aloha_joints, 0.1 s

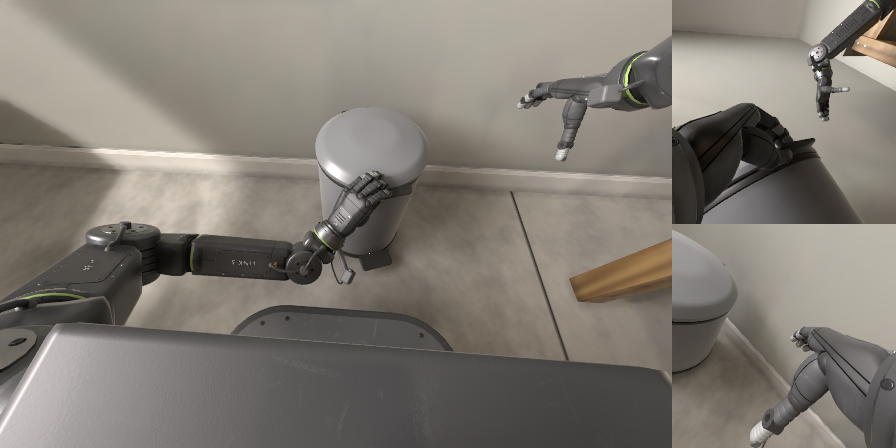R joints 91 77 -79 115 78 -68 30, 501 -320 454, 0 0 -100, 99 17 0, 81, tips 13 -25 95, 17 104 95, 3 104 96, -11 104 94, -25 100 75. L joints 45 34 -95 114 -91 -53 127, 418 -68 354, 68 -70 -21, -14 15 -98, 3, tips 8 -35 103, 18 -49 104, 4 -52 106, -10 -71 102, -23 -72 92. Torso joints 105. Camera 118 4 758, 50 4 -87, 7 -100 0
[0.777, 0.601, -1.664, 1.998, -1.581, -0.928, 2.212, 0.04, 0.008, -0.035, 0.103, 0.018, -0.049, 0.104, 0.004, -0.052, 0.106, -0.010, -0.071, 0.102, -0.023, -0.072, 0.092, 1.594, 1.352, -1.378, 2.011, 1.353, -1.191, 0.527, 1.00, 0.013, -0.025, 0.095, 0.017, 0.104, 0.095, 0.003, 0.104, 0.096, -0.011, 0.104, 0.094, -0.025, 0.100, 0.075, 0.105]

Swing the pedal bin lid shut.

[0.777, 0.602, -1.668, 1.993, -1.592, -0.929, 2.213, 0.00, 0.009, -0.044, 0.100, 0.018, -0.044, 0.102, 0.004, -0.050, 0.105, -0.010, -0.070, 0.102, -0.023, -0.073, 0.092, 1.594, 1.352, -1.378, 2.011, 1.353, -1.191, 0.527, 1.00, 0.012, -0.025, 0.094, 0.017, 0.103, 0.095, 0.003, 0.104, 0.096, -0.011, 0.104, 0.093, -0.025, 0.100, 0.075, 0.105]
